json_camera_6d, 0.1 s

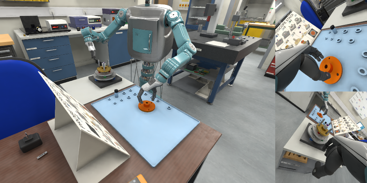R -366 -272 1160, -2 85 53, 39 50 -78, 30, tips 16 16 107, 16 78 108, 6 44 74. L 55 47 788, -3 85 53, 95 -13 27, 54, tips 15 -12 125, 24 -81 125, 6 -81 125. Base. Camera 514, 3 -85 -53
{"right": {"position": [-0.366, -0.272, 1.160], "rotation": [0.922, -0.187, 0.339, 0.386, 0.499, -0.776], "gripper": 0.030, "thumb": [0.016, 0.016, 0.107], "index": [0.016, 0.078, 0.108], "middle": [0.006, 0.044, 0.074]}, "left": {"position": [0.055, 0.047, 0.788], "rotation": [-0.297, -0.515, 0.804, 0.954, -0.130, 0.269], "gripper": 0.054, "thumb": [0.015, -0.012, 0.125], "index": [0.024, -0.081, 0.125], "middle": [0.006, -0.081, 0.125]}, "base": [0.000, 0.000, 0.000]}

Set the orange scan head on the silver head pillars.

{"right": {"position": [-0.366, -0.272, 1.160], "rotation": [0.922, -0.187, 0.339, 0.386, 0.499, -0.776], "gripper": 0.030, "thumb": [0.016, 0.016, 0.107], "index": [0.016, 0.078, 0.108], "middle": [0.006, 0.044, 0.074]}, "left": {"position": [0.055, 0.051, 0.791], "rotation": [-0.297, -0.515, 0.804, 0.954, -0.131, 0.269], "gripper": 0.054, "thumb": [0.015, -0.012, 0.125], "index": [0.024, -0.081, 0.125], "middle": [0.006, -0.081, 0.125]}, "base": [0.000, 0.000, 0.000]}
